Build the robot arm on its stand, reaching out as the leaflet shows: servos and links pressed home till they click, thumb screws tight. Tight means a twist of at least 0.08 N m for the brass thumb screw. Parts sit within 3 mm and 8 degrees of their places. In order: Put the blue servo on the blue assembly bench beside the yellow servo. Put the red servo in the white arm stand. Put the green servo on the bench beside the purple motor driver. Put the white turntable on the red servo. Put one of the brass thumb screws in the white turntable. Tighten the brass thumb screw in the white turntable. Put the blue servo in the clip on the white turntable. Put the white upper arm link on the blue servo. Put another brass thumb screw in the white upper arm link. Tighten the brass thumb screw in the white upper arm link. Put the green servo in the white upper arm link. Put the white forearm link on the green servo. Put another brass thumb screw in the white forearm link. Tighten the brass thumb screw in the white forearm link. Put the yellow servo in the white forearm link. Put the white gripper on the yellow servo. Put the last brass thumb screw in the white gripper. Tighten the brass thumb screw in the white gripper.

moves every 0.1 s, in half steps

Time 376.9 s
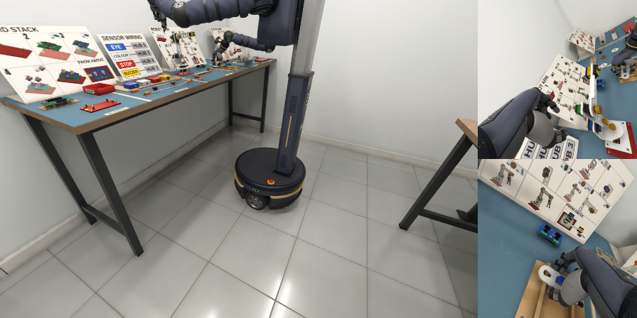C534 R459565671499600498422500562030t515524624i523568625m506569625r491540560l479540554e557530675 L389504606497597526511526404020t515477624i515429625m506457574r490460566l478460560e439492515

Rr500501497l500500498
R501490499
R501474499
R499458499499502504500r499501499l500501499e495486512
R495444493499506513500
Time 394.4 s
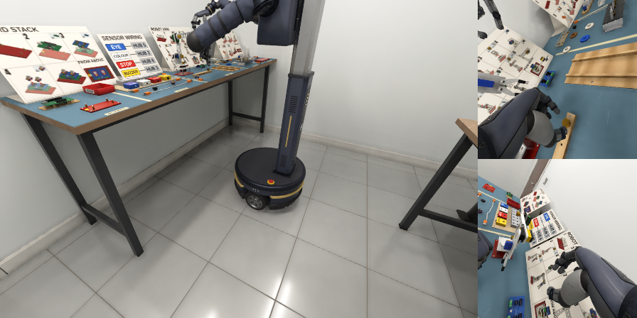C534 R428507676477597489414474457033t515523624i523571625m506571625r490540566l479539560e534486687 L448556629500600500534500406016t515475624i515432626m506457574r490460566l479461560e450517526

L500500500
L500508500
L499518499t500498501i500502500
L499524499t501497500i501505499l500500499
L500526497t500499500i500502500l501500500
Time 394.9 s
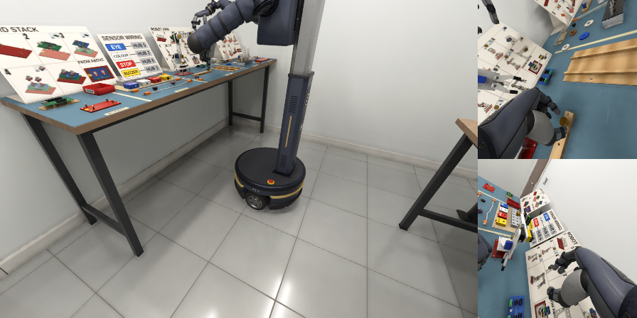C534 R428507676477597489413474457033t515523624i523571625m506571625r490540566l479539560e535486687 L447560629500600500534500406012t515473624i515434625m506457574r490460566l479461559e450519526

L501524499
L500518500t500498500i500501500
L500510500t500496500i500505500
L500506500
Li500503499
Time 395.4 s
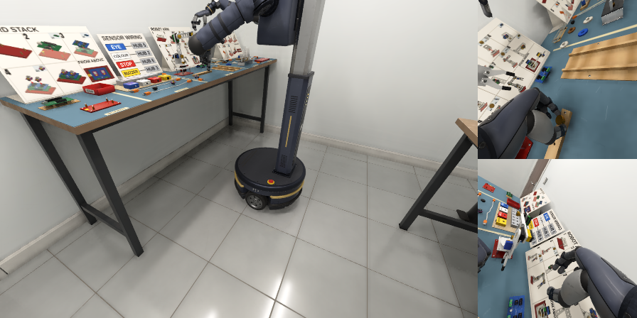C534 R428507676477597489413474457033t515523624i523571625m506571625r490540566l479539560e535486687 L447563629500600500534500406008t515470624i515437626m506457574r490460566l479461560e451520525

Lt500491498i501509497m500500498r500500498l500499498
Lt501486496i502513496m500500497r500500497l500500497
Lt501484495i502514495
Lt502485495m500500497r500500497l500500497
Lm500500497r500500497
